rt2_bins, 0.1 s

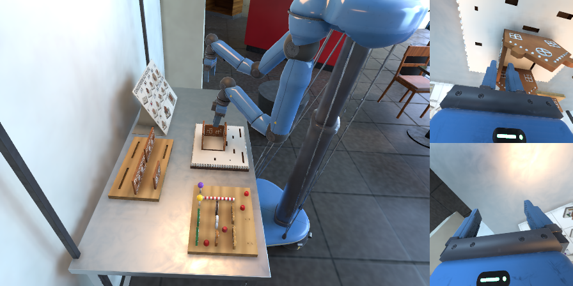R 584 -255 185, 0 0 -100, 0 100 0, 94. L 390 112 123, 16 7 -98, -36 93 1, 23. Base. Camera 58 1104 872, 24 -72 -65, -93 -37 7

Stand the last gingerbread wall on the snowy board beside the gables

0 128 128 128 128 128 128 0 128 133 137 126 125 133 152 128 128 128
